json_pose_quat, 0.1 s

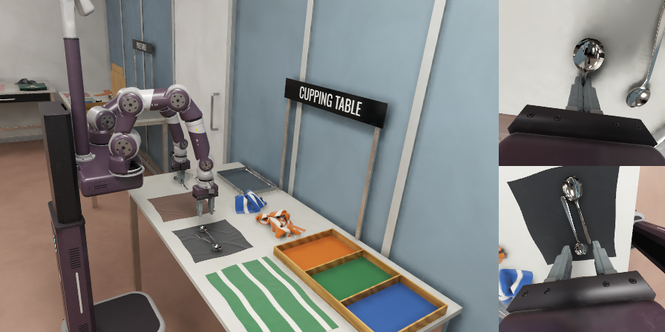R 342 -301 129, 1 0 -100, -100 1 -1, 40. L 478 282 16, 0 0 -100, 100 -1 0, 5. Base. Camera -288 -1559 885, 52 78 -36, 84 -53 6
{"right": {"position": [0.342, -0.301, 0.129], "rotation": [0.003, -0.703, 0.711, -0.003], "gripper": 0.040}, "left": {"position": [0.478, 0.282, 0.016], "rotation": [0.001, -0.709, -0.705, 0.000], "gripper": 0.005}, "base": [0.000, 0.000, 0.000]}

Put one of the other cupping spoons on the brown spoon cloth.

{"left": {"position": [0.477, 0.281, 0.021], "rotation": [0.000, -0.709, -0.705, 0.000], "gripper": 0.000}}
